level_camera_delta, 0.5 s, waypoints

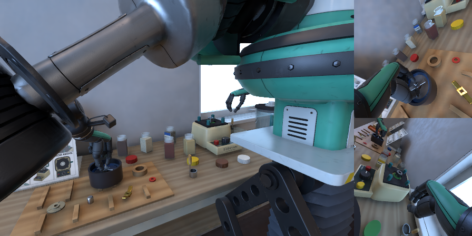R 305 193 942, -26 96 2, -96 -26 6, 10, tips 15 35 124, 21 59 125, 4 60 125, -12 60 122, -27 62 109. L -247 275 517, 0 100 0, -13 0 -99, 11, tips 15 -28 124, 16 -65 125, 6 -44 74, -10 -40 66, -21 -39 59. Base. Camera 343, -1 24 97, 100 3 0

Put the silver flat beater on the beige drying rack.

R500500500500500500501t500500500i500500500m500500500r500500500l500500500 L501504501500500500492t499496500i500504500m500500499r500500499l500500499 B500500500
